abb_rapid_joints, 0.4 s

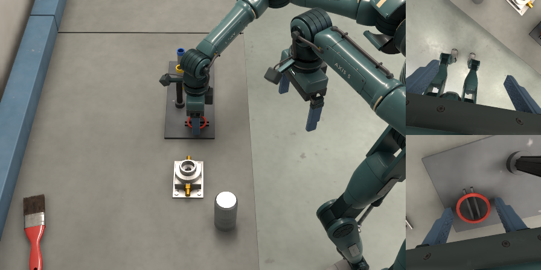R joints 86 52 -105 76 -87 72 -131, 523 -364 26, -1 0 -100, -42 -91 0, 70. L joints 116 3 -90 78 116 -97 77, 412 -63 323, 0 0 -100, 0 -100 0, 110. Torso joints 433. Camera 923 644 1191, -25 -61 -75, -92 38 0
T_ROB_R: MoveAbsJ [86.1,51.8,-105.4,75.6,-87.3,72.0,-131.4], vmax, fine, tool0;
T_ROB_R: g_MoveTo 70.0;
T_ROB_L: MoveAbsJ [116.4,2.5,-89.5,78.0,115.6,-96.8,77.2], vmax, fine, tool0;
T_ROB_L: g_MoveTo 110.0;
Set_torso [433.2];

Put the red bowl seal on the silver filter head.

T_ROB_R: MoveAbsJ [86.2,51.8,-105.4,75.6,-87.2,72.1,-131.4], vmax, fine, tool0;
T_ROB_R: g_MoveTo 50.1;
